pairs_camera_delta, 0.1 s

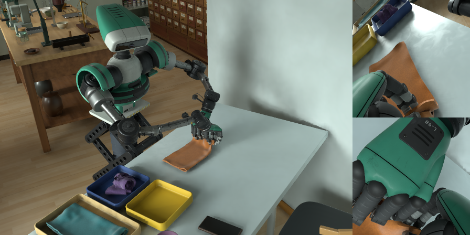R 175 124 1936, 8 87 49, 66 -42 63, 3, tips 16 42 123, 22 62 127, 4 60 126, -13 52 122, -27 54 109. L 115 96 1997, 6 88 47, 66 -39 64, 0, tips 17 -44 122, 22 -57 125, 4 -59 125, -13 -52 122, -28 -54 109. Base. Camera 1075, -6 -88 -47

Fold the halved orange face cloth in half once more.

R: position x=-4 y=+0 z=-4 rotation rx=+1.7 ry=+0.5 rz=-1.2 grip=-3 thumb thumb_x=+2 thumb_y=+21 thumb_z=-11 index index_x=-1 index_y=-19 index_z=-7 middle middle_x=+1 middle_y=-11 middle_z=-5 ring ring_x=+0 ring_y=+0 ring_z=+0 little little_x=+0 little_y=+0 little_z=+0 | L: position x=-4 y=-2 z=-6 rotation rx=+1.9 ry=+0.4 rz=-1.5 thumb thumb_x=+2 thumb_y=-20 thumb_z=-10 index index_x=-2 index_y=+14 index_z=-6 middle middle_x=+0 middle_y=+9 middle_z=-4 ring ring_x=+0 ring_y=+0 ring_z=+0 little little_x=+0 little_y=+0 little_z=+0 | base forward=+0 left=+0 turn_left=+0.0
